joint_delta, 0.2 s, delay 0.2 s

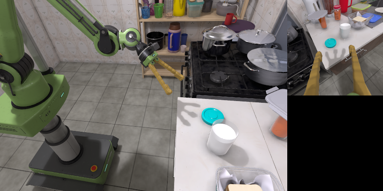R joints -11 21 143 -41 49 -130, 782 12 141, 73 -36 -58, -41 -91 5, 96. Torso joints 235. Camera 774 -527 594, -17 70 -69, 98 17 -7

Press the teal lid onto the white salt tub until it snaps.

R543601523584441409500
